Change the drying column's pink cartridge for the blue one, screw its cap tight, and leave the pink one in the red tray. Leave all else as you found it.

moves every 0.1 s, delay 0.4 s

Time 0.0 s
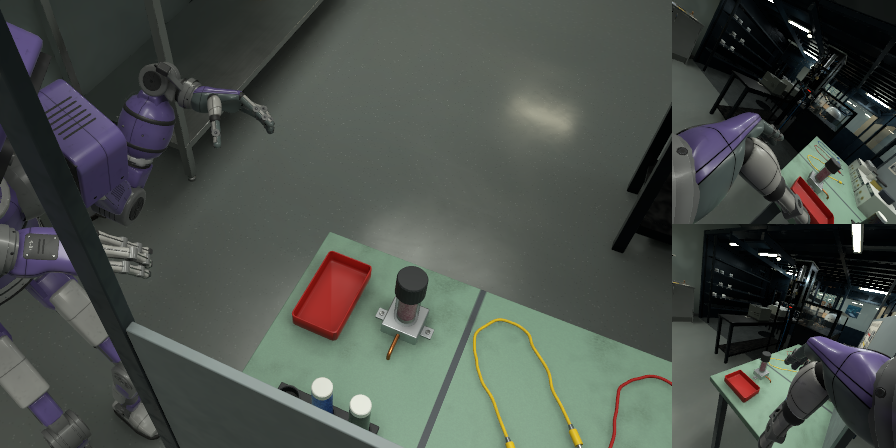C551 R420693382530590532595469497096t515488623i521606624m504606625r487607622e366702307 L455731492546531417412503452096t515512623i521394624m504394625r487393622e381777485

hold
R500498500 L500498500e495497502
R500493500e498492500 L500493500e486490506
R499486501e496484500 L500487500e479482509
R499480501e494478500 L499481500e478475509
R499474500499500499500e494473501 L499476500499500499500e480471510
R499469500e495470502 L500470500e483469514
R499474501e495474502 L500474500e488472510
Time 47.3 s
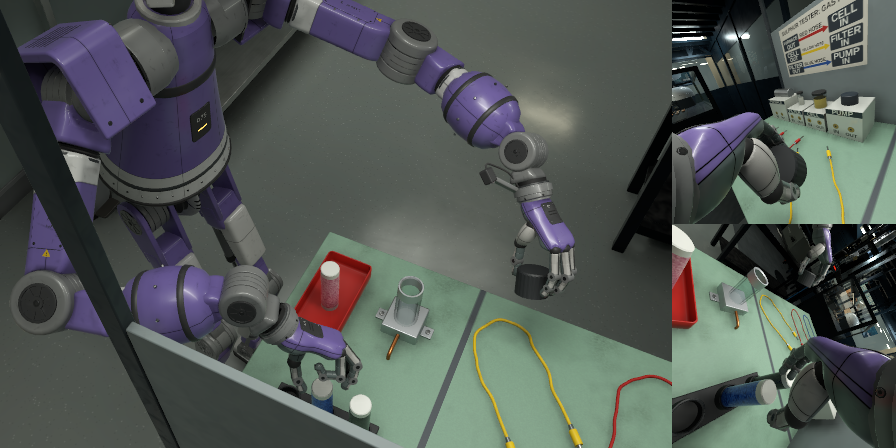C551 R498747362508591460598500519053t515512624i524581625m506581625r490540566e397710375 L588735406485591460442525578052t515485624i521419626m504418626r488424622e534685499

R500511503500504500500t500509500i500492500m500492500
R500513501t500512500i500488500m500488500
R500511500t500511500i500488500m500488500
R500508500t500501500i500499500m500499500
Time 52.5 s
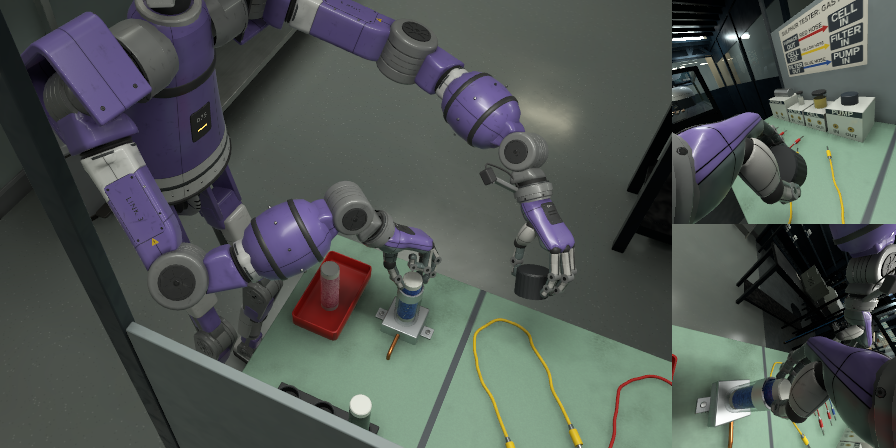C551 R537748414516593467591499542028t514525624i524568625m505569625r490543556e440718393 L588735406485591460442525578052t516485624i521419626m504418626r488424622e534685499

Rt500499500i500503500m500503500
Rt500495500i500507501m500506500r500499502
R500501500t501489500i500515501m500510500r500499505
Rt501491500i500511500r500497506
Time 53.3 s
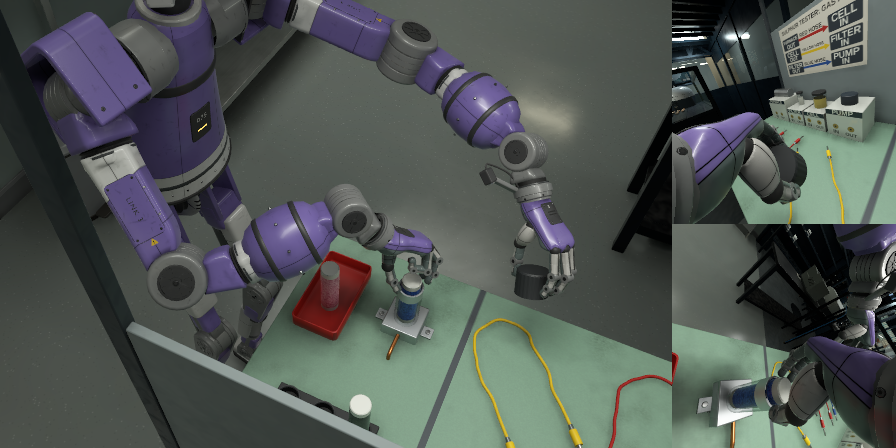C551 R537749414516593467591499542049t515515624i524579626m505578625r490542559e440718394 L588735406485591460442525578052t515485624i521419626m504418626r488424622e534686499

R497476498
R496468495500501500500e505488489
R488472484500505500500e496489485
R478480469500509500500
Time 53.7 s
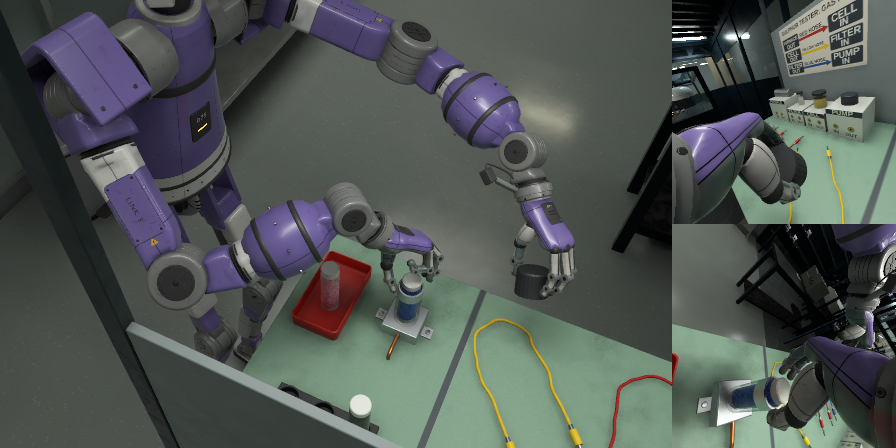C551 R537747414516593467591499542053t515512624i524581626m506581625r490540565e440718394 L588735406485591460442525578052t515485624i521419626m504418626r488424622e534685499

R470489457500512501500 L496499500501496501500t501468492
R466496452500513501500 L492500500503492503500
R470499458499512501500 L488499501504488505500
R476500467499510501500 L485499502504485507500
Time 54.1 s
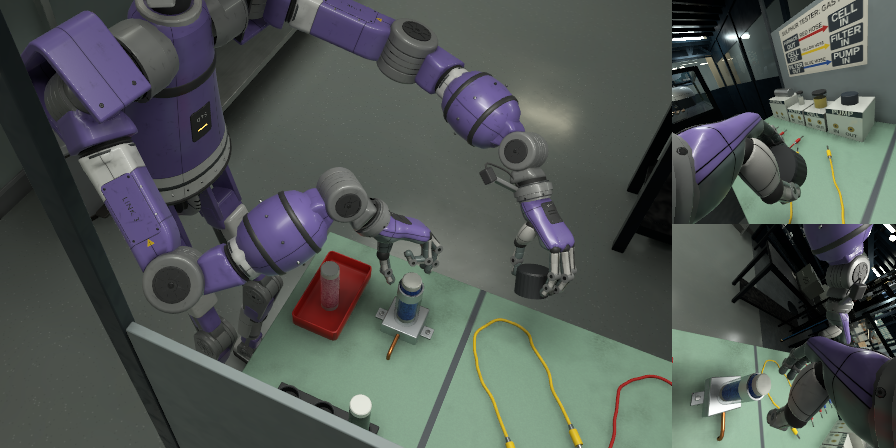C551 R533736409515593466593499538053t515512624i524581626m506581625r490540566e440714389 L588735406485591460442525578052t515485624i521419626m504418626r488424622e534686500

R480499471499509501500 L482499503504483508500
R480499472499508500500 L481500503505481508500
R478499469499508500500 L478499503507477510500
R476499467499509500500 L475499502507473511500
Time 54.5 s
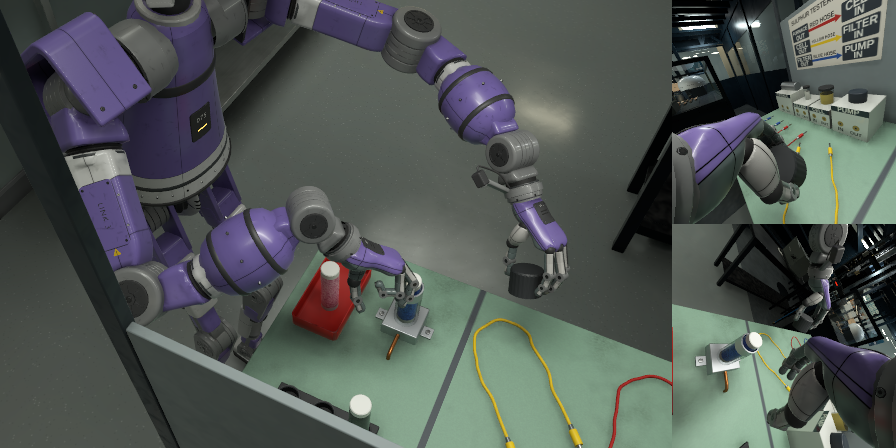C551 R520734391509593464598499521053t515512624i524581626m506581625r490540566e428713382 L584735407486592462432518571052t514485624i521419626m504418626r488424622e536682503

R475500465499510501500 L471498502508469511500e500491490
R474500462498511500500 L466498503510464512500e498491480
R475499464498510500500 L463497504511459514500t504468492m501512497e495492471
R481499474499507500500 L461499504512458514500e492495464
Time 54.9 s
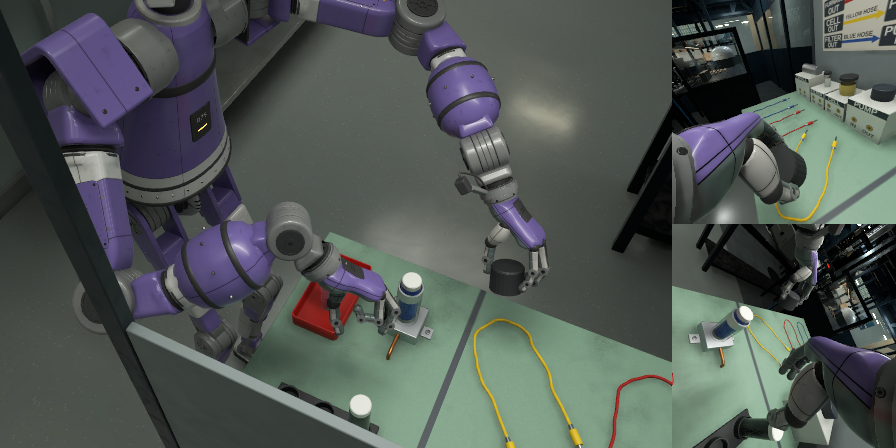C551 R511734379504593462600500510053t515512624i524581626m506581625r490540566e418712378 L576735408485593465413504549052t514485624i521419626m504418626r488424622e538674506

R489500485499504500500 L460499504512458513500e489497460
R496500494 L460499505512457513500e486500459
L460499505512458512500e483502460
R500500500 L462501504512461511500
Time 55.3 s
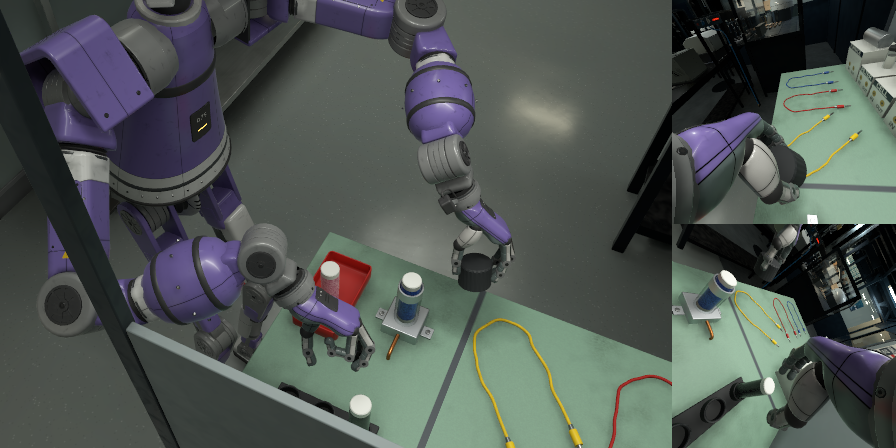C551 R501733364498592460600500495053t515512624i524581626m506581625r490540566e408709374 L562734410486594469401484497052t514485624i521419626m504418626r488424622e537671500

L470504503510469509500
L481508501506481506500
L491511501503492503500
hold
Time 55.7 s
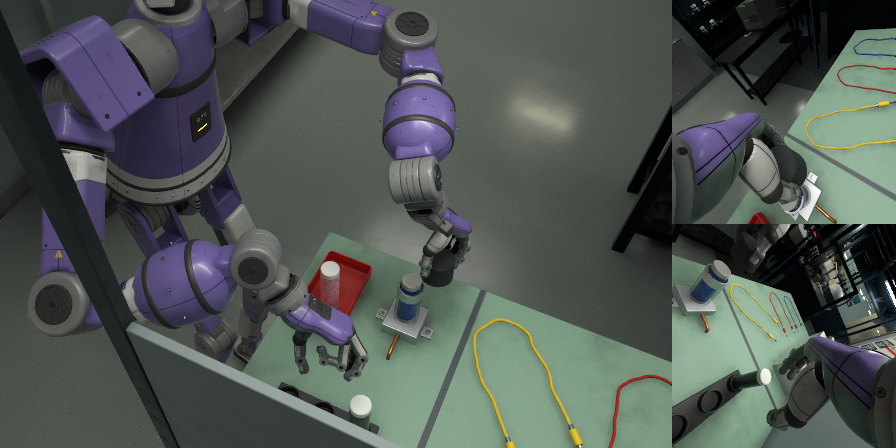C551 R499733361498591460600499493053t515512624i524581626m506581625r490540566e405708373 L546734412486596476424474440052t514485624i521419626m504418626r488424622e532671485

hold
L499500500500500501500
hold
L499502500
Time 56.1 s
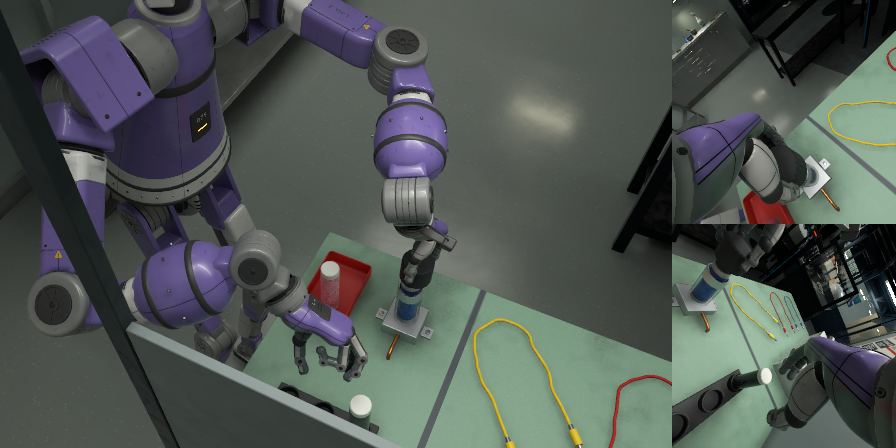C551 R499733361498591460600500493053t515512624i524581626m506581625r490540566e405708373 L540737413486597479443475422052t514485624i521419626m504418626r488424622e528674477

L499507499
L499513498500500499500
L498519499501500498500
L498520500
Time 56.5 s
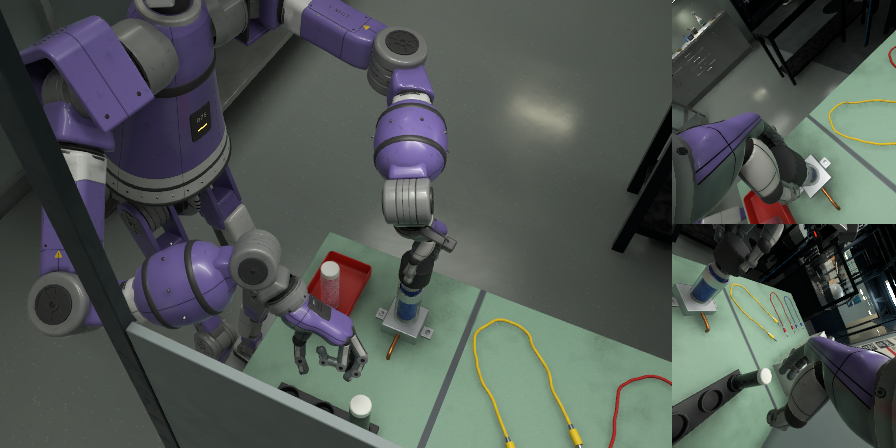C551 R499733361498591460600500493053t515512624i524581626m506581625r490540566e405708373 L539738413485597479443474422052t514485624i521419626m504418626r488424622e528674476

L499517500
L500513500
L500511500
L500509499500505500500
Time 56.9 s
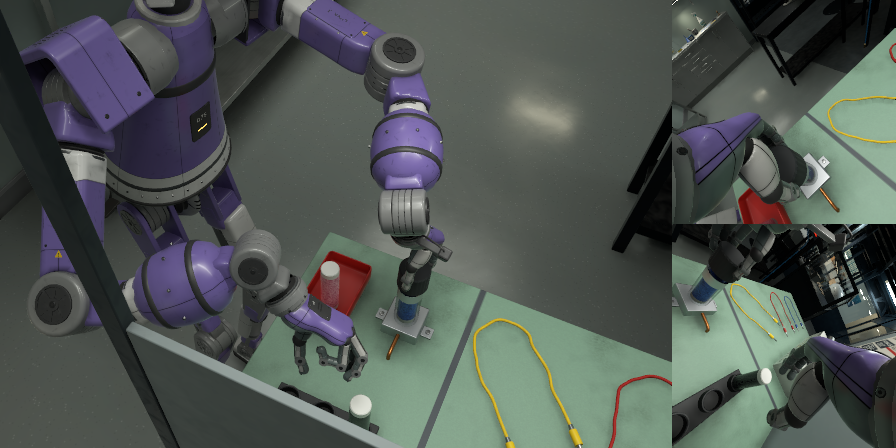C551 R499733361498591460600500493053t515512624i524581626m506581625r490540566e405708373 L539744412486597480443476422052t514485624i521419626m504418626r488424622e526677475

L502503499499515501500e505496506
L502502498498529502500t505468492
L502502496499545502500
L501502495499556501500e514491520
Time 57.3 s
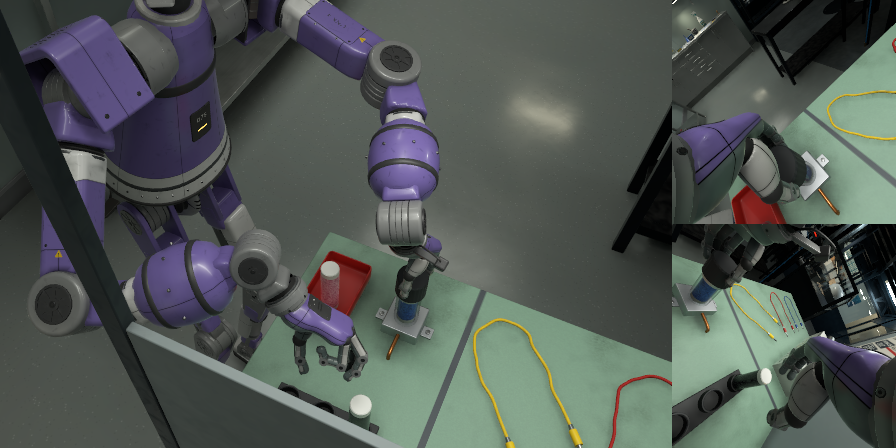C551 R499733361498591460600500493053t515512624i524581626m506581625r490540566e405708373 L539749413486597481442476422052t514486624i521419626m504418625r488424622e525680475

L500502495499561501500e514490523
L499502496499562501500e513491524
L498502496500562501500e512493524
L497502497500561502500t504466492m501510499e510495521
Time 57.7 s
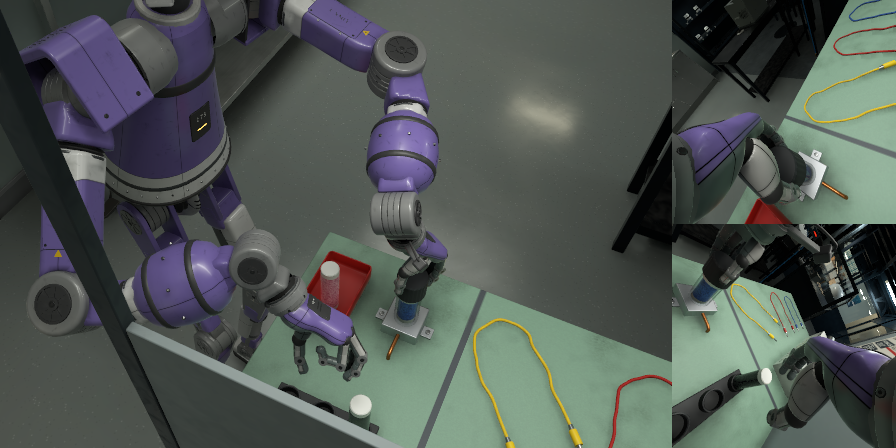C551 R499733362498591460600500493053t515512624i524581626m506581625r490540566e405708374 L538749412478597489413475457052t515486624i520420625m504419625r488424622e528678479

L496502498500560502500
L496502499500561502500
L495502500500559502500e503500511
L496502500500557502500e501501505
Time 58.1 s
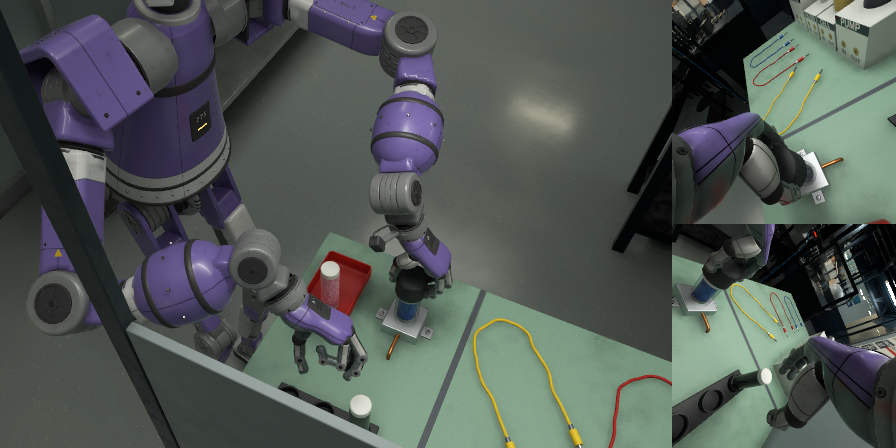C551 R499733362498591460600500493053t515512624i524581626m506581625r490540566e405708374 L538749412478597511411475538052t515487624i520420625m504419625r488424622e533674488

L496502501500554501500
L496501502501553501500
L497502503501555501500
L497502503502557501500t501466492
